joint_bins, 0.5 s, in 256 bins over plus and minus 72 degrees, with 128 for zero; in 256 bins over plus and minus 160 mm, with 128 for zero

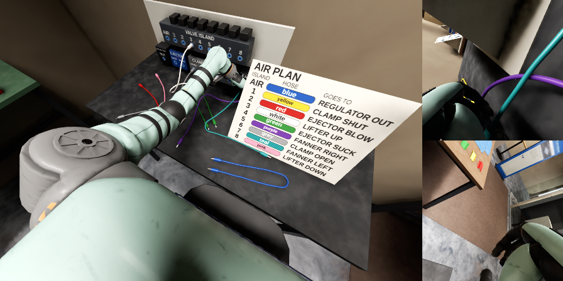R joints 135 74 -134 107 -109 137 -82, 356 -351 264, -30 17 -94, -50 -87 0, 12, tips 15 22 90, 14 57 92, 5 37 62. L joints 51 23 -4 58 88 -92 -66, 639 202 46, 42 0 -91, 1 100 1, 13, tips 14 -22 91, 14 -57 92, 5 -36 62. Torso joints 275. Base. Head 30 56. Camera 102 35 535, 40 28 -87, 50 -87 -5

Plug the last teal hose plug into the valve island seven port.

122 127 137 131 133 126 147 39 128 128 128 128 128 128 128 128 128 122 132 127 147 133 120 143 39 128 128 128 128 128 128 128 128 128 128 128 128 128 128 128
